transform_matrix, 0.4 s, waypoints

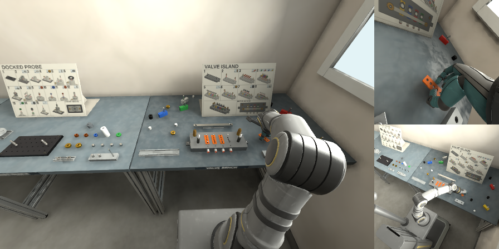R 458 -250 20, 0 1 -100, 47 -88 -1, 8, tips 15 24 91, 15 52 91, 5 37 56. Base. Camera 22 156 551, 72 -2 -70, -3 -100 0
matrix: 0.885 0.466 0.001 0.458 0.466 -0.885 0.008 -0.250 0.004 -0.006 -1.000 0.020; gripper: 0.008; thumb: 0.015 0.024 0.091; index: 0.015 0.052 0.091; middle: 0.005 0.037 0.056
base: 0.000 0.000 0.000

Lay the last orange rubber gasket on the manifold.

matrix: 0.396 0.918 -0.005 0.429 0.918 -0.396 0.005 -0.199 0.003 -0.007 -1.000 0.070; gripper: 0.000; thumb: 0.015 0.027 0.089; index: 0.016 0.048 0.090; middle: 0.005 0.037 0.055
